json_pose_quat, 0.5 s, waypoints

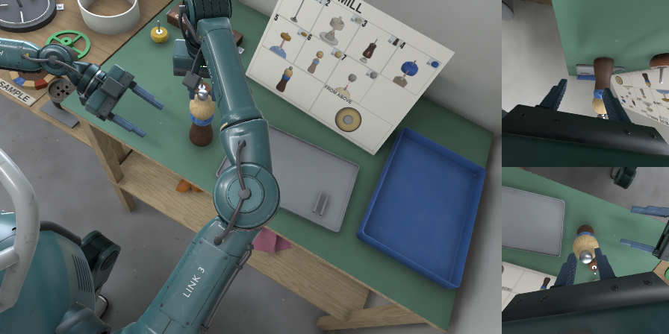R 524 25 178, 0 0 -100, -61 79 0, 35. L 443 112 87, 25 -87 -43, 97 20 16, 66. Base. Camera 161 -258 762, 44 16 -88, 59 -80 15
{"right": {"position": [0.524, 0.025, 0.178], "rotation": [0.000, 0.325, -0.946, -0.001], "gripper": 0.035}, "left": {"position": [0.443, 0.112, 0.087], "rotation": [0.454, 0.567, 0.628, -0.280], "gripper": 0.066}, "base": [0.000, 0.000, 0.000]}

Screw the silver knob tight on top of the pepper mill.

{"right": {"position": [0.524, 0.026, 0.178], "rotation": [0.001, 0.323, -0.946, 0.000]}, "left": {"position": [0.502, 0.072, 0.081], "rotation": [0.524, 0.415, 0.671, -0.322]}}
